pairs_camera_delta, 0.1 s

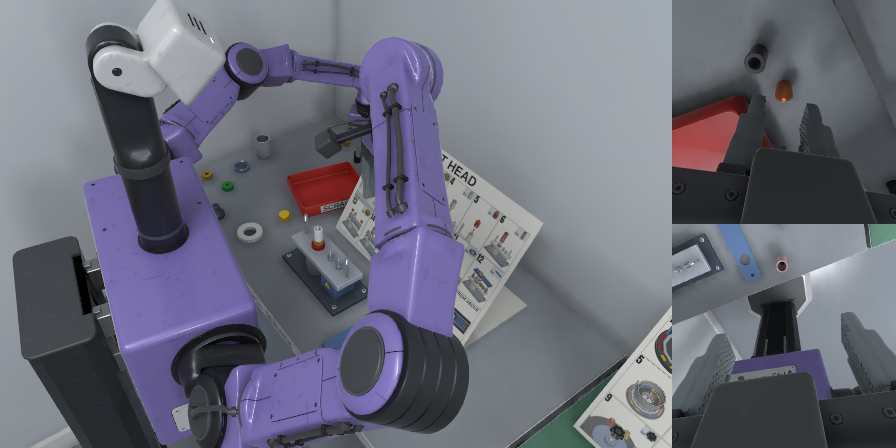R 74 -17 835, 0 72 70, 41 64 -65, 94. L 80 -185 1555, 0 72 69, 98 14 -14, 32. Base. Camera 1014, 0 -72 -70

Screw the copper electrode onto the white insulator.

R: position x=+0 y=+0 z=+0 | L: position x=+0 y=+1 z=+1 rotation rx=+0.2 ry=+0.1 rz=-0.1 | base forward=+0 left=+0 turn_left=+0.0
